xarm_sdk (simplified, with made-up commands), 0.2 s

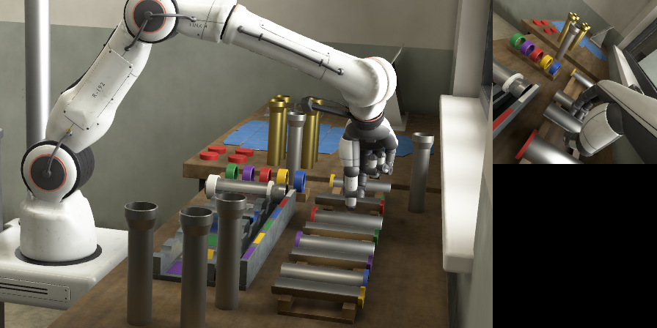R 622 199 52, 0 0 -100, 0 100 0, 36, tips 22 39 177, 34 95 178, 9 96 178, -14 58 82, -31 58 74. Camera 750 -1450 495, -21 95 -23, 97 22 5
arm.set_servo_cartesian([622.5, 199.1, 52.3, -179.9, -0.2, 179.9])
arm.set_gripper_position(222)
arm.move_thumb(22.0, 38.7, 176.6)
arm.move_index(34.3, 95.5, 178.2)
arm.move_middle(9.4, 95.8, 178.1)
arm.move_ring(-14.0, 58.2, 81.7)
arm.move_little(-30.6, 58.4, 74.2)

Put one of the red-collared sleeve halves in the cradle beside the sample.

arm.set_servo_cartesian([612.7, 197.5, 82.5, -179.9, -0.2, 179.9])
arm.set_gripper_position(131)
arm.move_thumb(23.5, 52.3, 173.5)
arm.move_index(33.1, 87.5, 176.3)
arm.move_middle(9.0, 88.7, 175.9)
arm.move_ring(-14.5, 59.6, 79.6)
arm.move_little(-30.3, 58.8, 72.1)
